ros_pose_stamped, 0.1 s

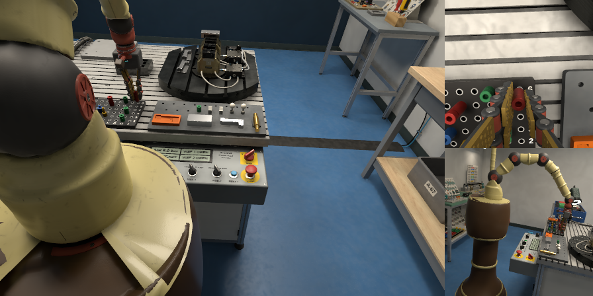R 703 -26 956, 0 -1 -100, -22 -97 1, 16. Base. Camera -250 -154 1505, 72 -18 -67, -21 -98 4
pose: {position: {x: 0.7030, y: -0.0259, z: 0.9564}, orientation: {x: 0.994, y: -0.112, z: 0.003, w: 0.004}}
gripper: {position: 0.0156}
base: {forward: 0.0000, left: 0.0000, turn_left: 0.000}

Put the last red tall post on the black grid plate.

pose: {position: {x: 0.7035, y: -0.0264, z: 0.9540}, orientation: {x: 0.994, y: -0.112, z: 0.002, w: 0.003}}
gripper: {position: 0.0002}
base: {forward: -0.0001, left: -0.0001, turn_left: 0.000}
